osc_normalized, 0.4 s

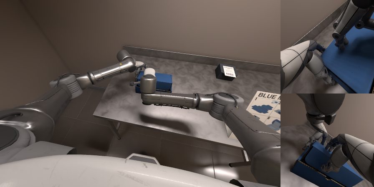R 641 50 123, 34 0 -94, 94 1 34, 60, tips 12 12 134, 26 88 135, 6 88 135, -11 43 71. L 728 100 62, -9 -14 -99, -85 52 0, 104, tips 9 10 133, 25 -114 134, 7 -113 136, -11 -43 71. Base. Camera 128 13 677, 57 10 -81, 17 -99 0

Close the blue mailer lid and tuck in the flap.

[-0.035, 0.001, -0.072, -0.002, -0.027, 0.000, 0.17, 0.002, 0.009, 0.001, 0.000, 0.000, 0.000, 0.000, 0.000, 0.000, 0.000, 0.000, 0.000, 0.000, 0.000, 0.000, 0.000, 0.000, 0.000, -0.76, 0.001, -0.017, 0.006, 0.000, 0.000, 0.000, 0.000, 0.000, 0.000, 0.000, 0.000, 0.000, 0.000, 0.000, 0.000]
